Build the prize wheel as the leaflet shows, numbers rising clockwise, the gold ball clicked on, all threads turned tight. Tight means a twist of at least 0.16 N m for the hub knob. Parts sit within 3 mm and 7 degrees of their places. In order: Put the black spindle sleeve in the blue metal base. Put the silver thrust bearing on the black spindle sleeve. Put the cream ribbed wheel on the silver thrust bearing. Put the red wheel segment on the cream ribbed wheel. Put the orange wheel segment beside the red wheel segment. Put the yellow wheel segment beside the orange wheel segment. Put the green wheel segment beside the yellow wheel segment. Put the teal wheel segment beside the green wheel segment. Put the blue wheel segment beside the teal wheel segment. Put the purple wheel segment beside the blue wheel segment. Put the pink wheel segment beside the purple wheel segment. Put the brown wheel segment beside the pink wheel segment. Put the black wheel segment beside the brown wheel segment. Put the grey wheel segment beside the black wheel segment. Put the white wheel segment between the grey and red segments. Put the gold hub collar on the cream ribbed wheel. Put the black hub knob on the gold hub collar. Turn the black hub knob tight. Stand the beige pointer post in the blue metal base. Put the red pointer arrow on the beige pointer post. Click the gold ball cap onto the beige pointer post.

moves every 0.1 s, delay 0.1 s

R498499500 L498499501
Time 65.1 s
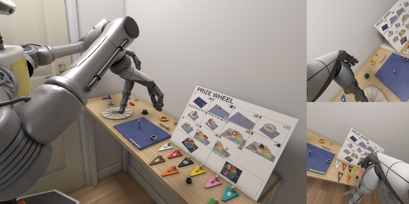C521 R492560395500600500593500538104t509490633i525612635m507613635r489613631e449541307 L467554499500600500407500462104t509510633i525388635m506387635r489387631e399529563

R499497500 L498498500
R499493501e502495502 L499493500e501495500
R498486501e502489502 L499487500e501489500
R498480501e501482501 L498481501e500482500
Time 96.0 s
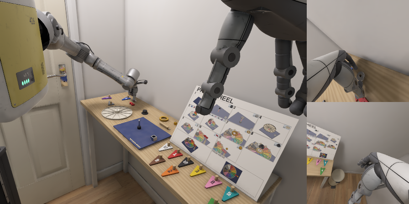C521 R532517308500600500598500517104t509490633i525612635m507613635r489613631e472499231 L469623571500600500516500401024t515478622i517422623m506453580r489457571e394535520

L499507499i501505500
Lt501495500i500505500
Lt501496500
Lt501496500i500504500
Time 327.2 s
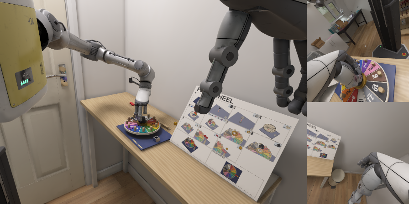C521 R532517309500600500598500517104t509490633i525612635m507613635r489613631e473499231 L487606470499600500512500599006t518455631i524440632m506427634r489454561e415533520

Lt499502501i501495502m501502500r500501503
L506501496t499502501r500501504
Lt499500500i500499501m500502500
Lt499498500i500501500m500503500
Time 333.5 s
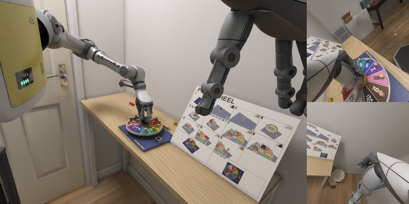C521 R532517308500600500598500517104t509490633i525612635m507613635r489613631e472498231 L490606467500600500457500590008t517461633i524449634m507426635r489456568e405530522

L502500501500537500500t502473489i498508497r500500497
L503500500500537500500t502479491i498506497m500510497r500500497
L504500499500534500500t501485494i499504498m501507498r500499497
L505501498500522500500t501488496i499505498m501505499
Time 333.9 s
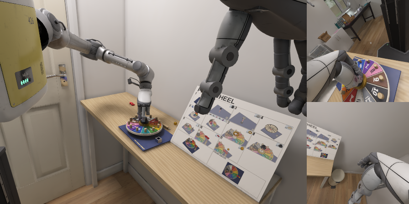C521 R532517308500600500598500517104t509490633i525612635m507613635r489613631e473499231 L489606468500600500506500600003t517459632i524449634m507430633r489456565e416532520

Lt500490497i499505499m500503500
Lt500490497r500499500
Lt500491497
Lt501489497i498506498m500503500
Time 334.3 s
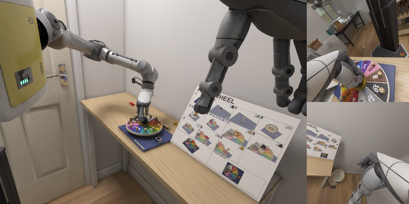C521 R532517308500600500598500517104t509490633i525612635m507613635r489613631e473499231 L489606468499600501513499599002t517459633i525449635m507431633r489455564e418533520

Lt501487496i498506497m500503499
Lt501488496
Lt500493498i500503499m500501500
Lt500496499m500500501r500501501
Lt500497499i500503499r500501502
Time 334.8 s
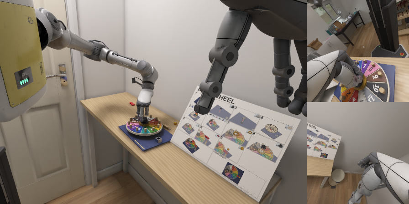C521 R532517308500600500598500517104t509490633i525612635m507613635r489613631e473499231 L489606468499600501513499599002t517459633i525449635m507431633r489455564e418533519

L506502497499505499500t500496499
L506502497499520499500t500494499i499503499
L507502497499532499500t500493498i499501499m500502499
L508502496499524498500t500492498
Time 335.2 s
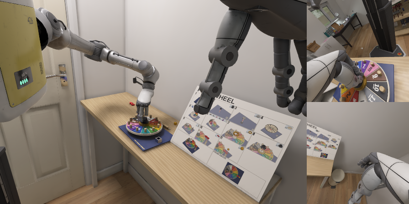C521 R532517308500600500598500517104t509490633i525612635m507613635r489613631e473499231 L489606469498600501523499597002t517459633i525450634m507431635r489456566e421533519

L508502494499511498500t500491498m500502499
L504502494499503499500t500491497i499503498m500502499
L504502495t500490497m500502499r500500499
Lt501489496i498504497m500502499
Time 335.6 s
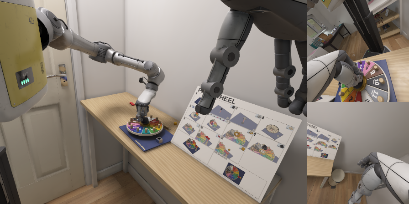C521 R532517308500600500598500517104t509490633i525612635m507613635r489613631e473499231 L490606469499600501543499590000t517457633i525449635m507433633r489456566e426534517

Lt501488496i498506498m500502500
Lt501487495i498509496m500503499r500499499
Lt501486495i498510496
Lt501485495m499504499
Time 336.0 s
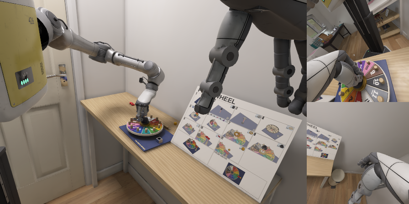C521 R532517308500600500598500517104t509490633i525612635m507613635r489613631e473499231 L490606469499600501543500590000t518456633i527449635m507434633r489455564e426534517

L504502494t501484494r500500499
L504502494499505499500t501482493i495509496m499505498
L504502494499520499500t502481492i495509496m500506498r500500499
L505502494499531499500t502480492i495510496
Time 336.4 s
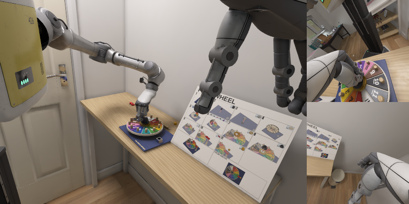C521 R532517308500600500598500517104t509490633i525612635m507613635r489613631e473499231 L490606469499600501548499588000t518456633i526450635m506435633r489455563e427534517

L505502493499524499500t502479491i495512495m500505498r500499499
Lt502479491m500505498
Lt502479491i494514494r500499499
Lt502478490m499506497r500500499
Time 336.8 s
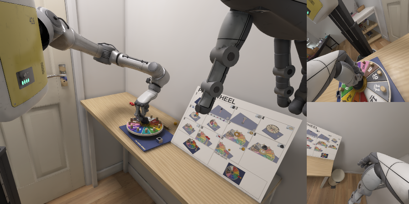C521 R532517309500600500598500517104t509490633i525612635m507613635r489613631e473499231 L490606469500600501569499573000t518453632i527448635m507438632r489454562e433535515

Lt502477489
Lt502476489m499507497r500500499
Lt502476489r500500499
Lt502476489
Lt502476488
Lt502476488
Lt502477489
L504502493499501500500t500489494i495504498m500501499r500501502
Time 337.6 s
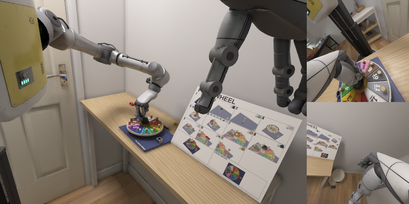C521 R532517309500600500598500517104t509490633i525612635m507613635r489613631e472499231 L490606469500600501569499572000t518452632i528449635m506439632r489454561e433535514

L505502493499497500500t497510500i498486501m501490502r500502507
L507502492499479499500t496523502i498476501m501484503r500502509
L510502492499461499500t495526503i500480501m501484503r500502507
L511501494499452499500t495530504i499485500m500492501r500501504
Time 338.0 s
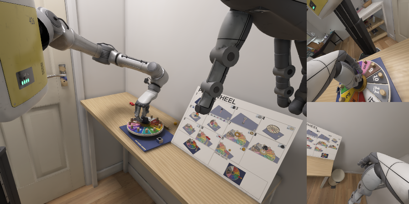C521 R532517308500600500598500517104t509490633i525612635m507613635r489613631e472499231 L491606468499600501554499584010t518455630i526432636m507427635r489456569e431536515

L511501498499450498500t494532504r500500502
L509501500500450498500t494533504
L503501500499451499500t499506501i500505499m500502500
L499499500500451499500t501495500i500506500m500505500
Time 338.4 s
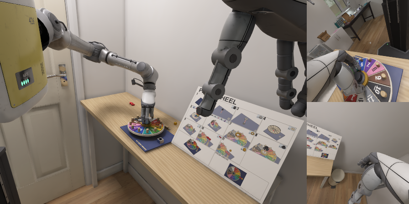C521 R533517308500600500599500517104t509490633i525612635m507613635r489613631e472499231 L494607467499600501486499599050t512488634i525422636m507422635r489457571e417535519

L497498500500455498500t501494500
L497498499499472498500t500498500i500505500m500501500
Lt500497500i500501500m500503499
Lt501492499i500502499m500505498r500500499
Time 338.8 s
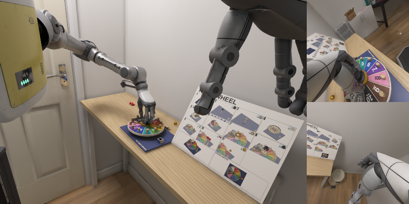C521 R532517308500600500598500517104t509490633i525612635m507613635r489613631e472498231 L494606467500600500440500580040t513482634i525430636m507422636r489457571e404533521

Lt501491499i500502499m500505498r500500497
Lt500493499r500500497
L498499501t500497500r500500497
Lt499499500r500499498
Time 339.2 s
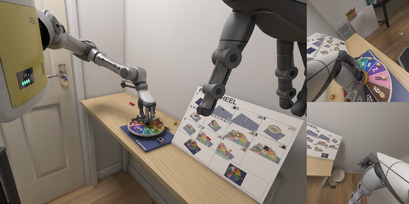C521 R533517308500600500598500517104t509490633i525612635m507613635r489613631e472498231 L494607467500600500440500580030t515473633i526430635m507423635r489457569e403533521

L498500501500499500500t499500500r500499498
Lt499500500
Lt499500500
Lt499500500
Lt499500500
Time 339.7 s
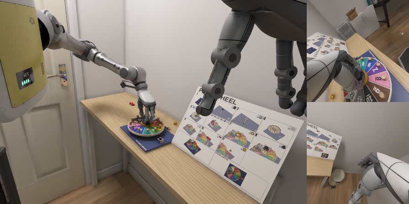C521 R533517308500600500598500517104t509490633i525612635m507613635r489613631e472498231 L494607467500600499439501579030t515473634i526431635m507423635r489456566e403533521

Lt499500500
Lt499500500
Lt499500500
Lt499500500
Lt499500500
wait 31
L498500501501503500500
L498500501501515500500r500500501
L498500501501528501500
L499500501500535501500
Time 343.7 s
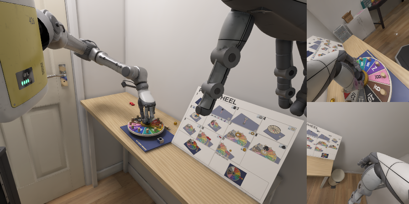C521 R532517308500600500598500517104t509490633i525612635m507613635r489613631e472498231 L494607467501600500451500587030t515473634i526431635m507424635r489456567e404532521

L499500500500536501500
L498499500500537501500
L498499500500535501500
L499499500500522501500t499499499
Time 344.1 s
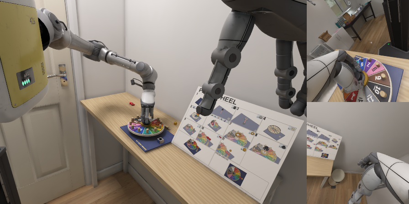C521 R533517308500600500598500517104t509490633i525612635m507613635r489613631e472498231 L494607467500600500500500600028t515473634i525432635m507426634r489456567e416533520

L499499499500509500500t500496499i500503500m500505500
Lt500496499
L499499500500500500500t500497500
Lt499498500
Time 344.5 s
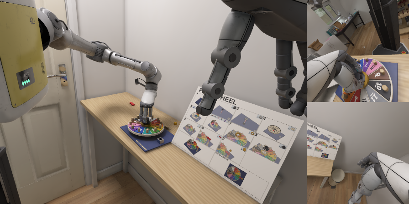C521 R532517308500600500598500517104t509490633i525612635m507613635r489613631e472498231 L494607467500600500514500599024t515471633i525434635m507428635r489456567e421534518

Lt499498500
Lt499498500
Lt499498500
Lt499498499
Lt499498499
L499499500500503500500t499499499
L499500500500517500500t499499500
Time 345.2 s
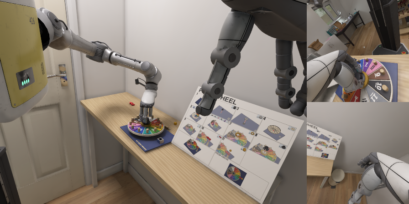C521 R532517308500600500598500517104t509490633i525612635m507613635r489613631e472498231 L494607467500600500514500599023t515471633i525435635m507428635r489456567e421534518

L499500500500530500500t500496500i500503500m500505499
L500499500500525500500t500496500
Lt500494499
Lt500492498i499503499m499506498
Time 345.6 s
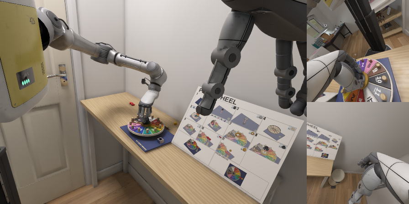C521 R533517308500600500598500517104t509490633i525612635m507613635r489613631e472498231 L494607468500600500543500590021t515471634i525437635m507429635r489456567e428535516

Lt500491498i499503499m499507498r500500499
Lt501490498i499503499m499508498
Lt501489498
Lt501487497i500503499m500509497r500500499
Lt501486496i500504499m500510497
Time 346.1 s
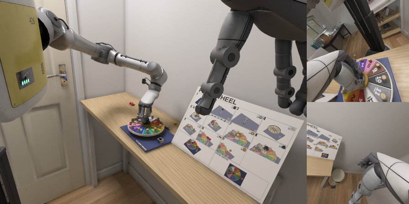C521 R532517308500600500598500517104t509490633i525612635m507613635r489613631e472498231 L494606468500600500544500590019t515470634i525440634m507429636r489455566e429535516

Lt501485496r500500498
Lt501484495m499511496
L500501498501503500500t501483495i499504499
L500501498501518500500t501482495m499512496r500499499
L500500498500530500500t501481494m500513495
L500500498500525500500t501479493i499504498
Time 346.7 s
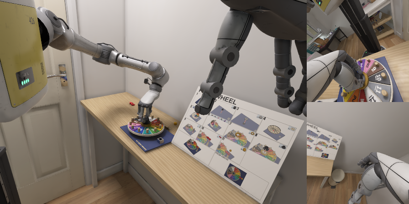C521 R532517308500600500598500517104t509490633i525612635m507613635r489613631e472498231 L494606468500600500557500582017t515470634i525442634m506431635r489455564e431536515

Lt501478493r500500499
Lt501478493m500513495
Lt501477493r500500499
L501501495t501476492i500502500m500514495
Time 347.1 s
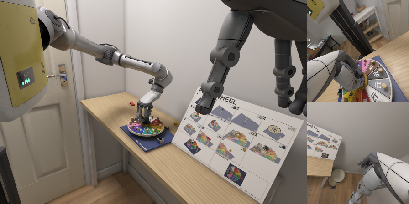C521 R532517308500600500598500517104t509490633i525612635m507613635r489613631e472498231 L493606468500600500569500572015t515468633i524444632m506431635r489455563e435536513

Lt501475491r500499499
Lt501475491i500503499m499515494
Lt501474490r500499499
Lt501473489m499516493r500500499
Lt501472489
Lt501479493i499501500m500513495
Lt500493498i499500500m500505499
Lt500501500i500499500m499500500r500500501
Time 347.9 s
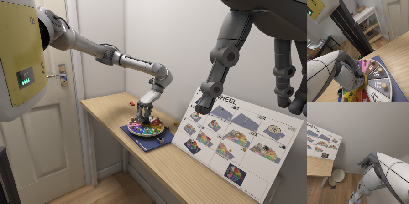C521 R532517308500600500598500517104t509490633i525612635m507613635r489613631e472498231 L493606469499600500569501572013t516468633i524446632m507431635r489454561e436536513

Lm500499500
Li501498500m500498500
Lt500500499m500498500
Lt500502500i501495501m500497500
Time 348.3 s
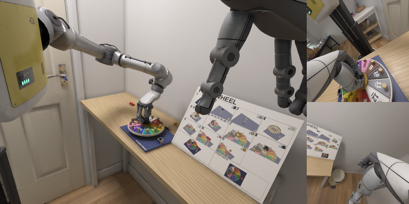C521 R532517308500600500598500517104t509490633i525612635m507613635r489613631e472498231 L493607468500600500569500572017t515470633i524445632m506430635r489454562e436536513

Lt499506500i501486502m500493500r500501502
Lt499508501i503476503m500492501r500502505
Lt499507500i500479502m500495500r500502507
Lt499504500i500490501m500499500
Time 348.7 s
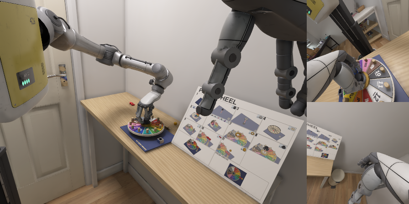C521 R533517308500600500598500517104t509490633i525612635m507613635r489613631e472498231 L494607467500600500570500572040t514478634i527423635m506422635r489456567e436537513

Lt500499500i499499501r500501504
Lt500497500
Lt500500501i500498500m501496500
Lt499505500i500493500m501493500r500500501
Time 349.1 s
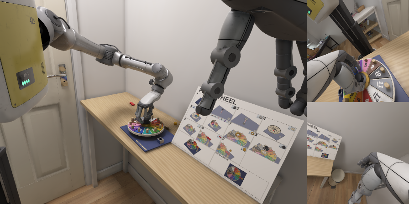C521 R532517308500600500598500517104t509490633i525612635m507613635r489613631e472498231 L494607467500600500570500572040t514478634i526421636m506421635r489457571e436537513

Lt499509500i500490500m500490500
Lt498510500i500489500m500490500
Li500493500
L499499500
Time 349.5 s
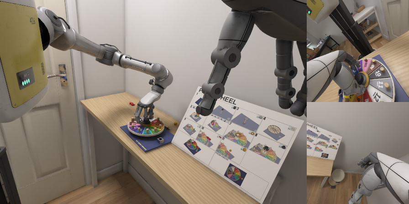C521 R533517308500600500598500517104t509490633i525612635m507613635r489613631e472498231 L494607467500600500569500572061t512487634i526410635m507411635r489457571e436537513

hold
L500503500
L501507500
L501509500
L502508500
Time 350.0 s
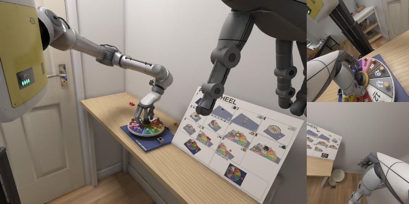C521 R532517308500600500598500517104t509490633i525612635m507613635r489613631e472498231 L494608467500600500570500572065t512489634i526408636m507409635r489457571e437537512

L502508500
L501508499500501500500
L500505499500502500500
L499503500500504500500
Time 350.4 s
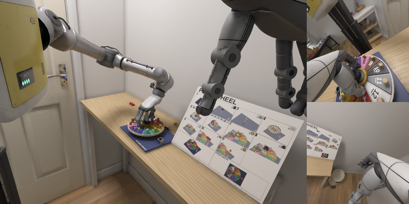C521 R532517308500600500598500517104t509490633i525612635m507613635r489613631e472498231 L495612467500600500570500571065t512490634i526409635m507409635r489457571e438539511

L499503500m500499501
hold
hold
Lm500498501
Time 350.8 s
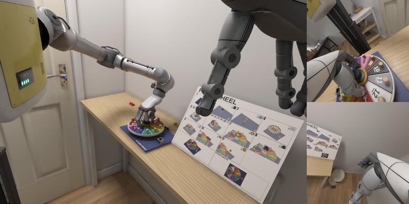C521 R532517308500600500598500517104t509490633i525612635m507613635r489613631e472498231 L496612467500600500572500569065t512490634i526408635m507409635r489457571e439540510

hold
Li499500500
hold
hold
Lt500500499m499497501
hold
hold
Li501500500m500497501
hold
Lt500499501
Lm500496501
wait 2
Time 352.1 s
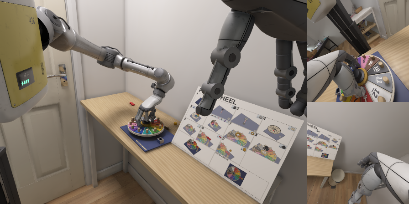C521 R532517308500600500598500517104t509490633i525612635m507613635r489613631e472498231 L496612467500600500572500569066t512490634i526408635m507408635r489457571e439540510

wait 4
Lm500499501
L499502500
L499497500m500500501
L498491501
L498482501m500501500
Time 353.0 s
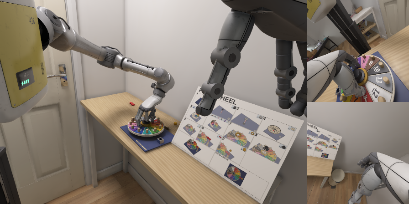C521 R533517308500600500598500517104t509490633i525612635m507613635r489613631e472498231 L496611467500600500572500569066t512490634i526408635m507406636r489457571e439539510

L498475500m500502499
L499475499
L499479500
L500488500
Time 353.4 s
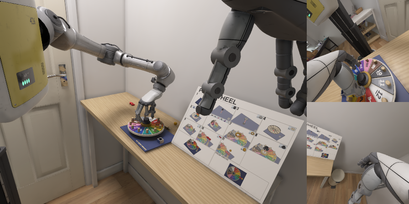C521 R532517308500600500598500517104t509490633i525612635m507613635r489613631e472498231 L495603467500600500572500569065t512489634i526408635m507408635r489457571e438535512

hold
L499500500
hold
hold
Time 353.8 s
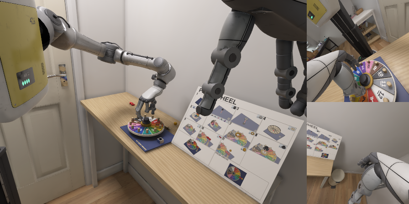C521 R533517308500600500598500517104t509490633i525612635m507613635r489613631e472498231 L496600467500600500572500569065t512489634i526408635m507408635r489457571e438534513

hold
hold
L499500500500493500500t500499500i500502500m500502500
L499500500500484500500t501495500i500506500m500506500e491496505
L499500500500472499500t501492500i500509500m500509500
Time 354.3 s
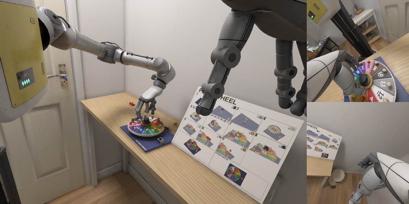C521 R533517308500600500598500517104t509490633i525612635m507613635r489613631e472498231 L496600467500600500570500572065t512489634i526408635m507409635r489457571e437534513

L499499501500462499500t502490500i500510500m500510500
L498499501500455500500t500497500i500502500m500502500
L498500501500453500500t501486498i499507499m500507498r500500498
L499500500500453499500t500500499i500503500m500502500r499500500
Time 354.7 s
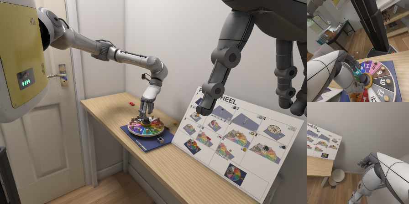C521 R533517308500600500598500517104t509490633i525612635m507613635r489613631e472499231 L496600467499600501527500596046t513480634i526418635m507419635r489457571e426531518

L499500500500453498500t500498500i500504500m500504500r500500501
L499500500500453498500t500495500i500503500m500502500r500500501
L499500500499453499500t502478495i499510498m500509497r500500497
L499500499499454499500t500501500i500499500m500500501r500499500
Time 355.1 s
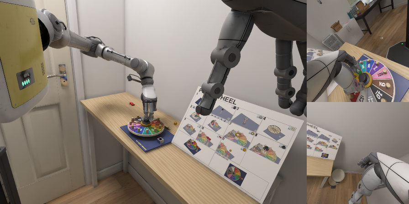C521 R532517308500600500598500517104t509490633i525612635m507613635r489613631e472499231 L496601467499600501461498592037t514476634i526423635m507422635r489457571e410527522

L499500498500457498500t499507501i500497500r500500501
L499499498500466498500i501495501
L500500499500477498500
L500505500500489499500
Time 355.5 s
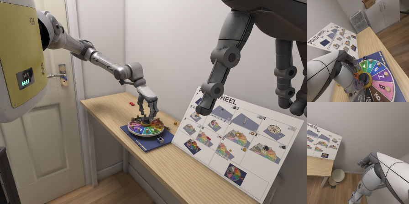C521 R532517308500600500598500517104t509490633i525612635m507613635r489613631e472499231 L496600467499600500416499554036t514475634i525423635m507423636r489457571e399534521

L499510500
L499512500
L499511500
L499508500
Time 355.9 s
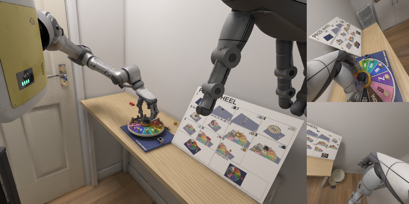C521 R533517308500600500598500517104t509490633i525612635m507613635r489613631e472499231 L496604467500600500411500546037t514476634i526423635m507422636r489457572e396540519

L499505500t500499500i500501500m500503499
Lt501496500i500504500m500506499
Li500504500
Lt501496500i500504500m500504500
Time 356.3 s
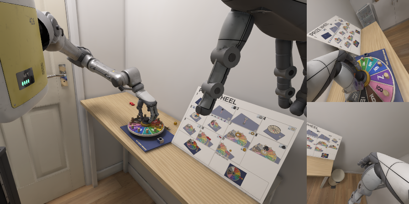C521 R532517308500600500598500517104t509490633i525612635m507613635r489613631e472499231 L496607467500600500411500546034t514475634i526424635m507425635r489457572e396542518

Li500505500m500504500
Lt500497500m500499500
Lt500502500i500505500
L497500500i500505500
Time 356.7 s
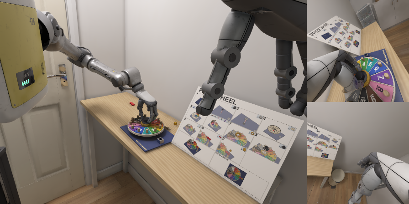C521 R533517308500600500598500517104t509490633i525612635m507613635r489613631e472499231 L496607467500600500411500546026t515471634i526430635m507428635r489457572e396541518

L495499501t500495499i499502499m500503499r500500499
L493499503500501500500t501483496i498507497m500508497r500500497
L491500504500502500500t503473492i497513495m499514495
L489500505500502500500t502479493i498514496r500500497
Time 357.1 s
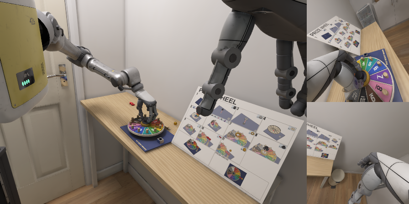C521 R533517308500600500598500517104t509490633i525612635m507613635r489613631e472499231 L495606467500600500412500547024t516467633i526429636m507425635r489457570e395541518

L486500506501502501500t501482494i498516495m499518494r500500497
L484501507501502501500t500484494i497519494m500521492r500500497
L483501507500502501500t501482492i497518494m500520493r500500497
L484501507500502501500t501480492r500499497
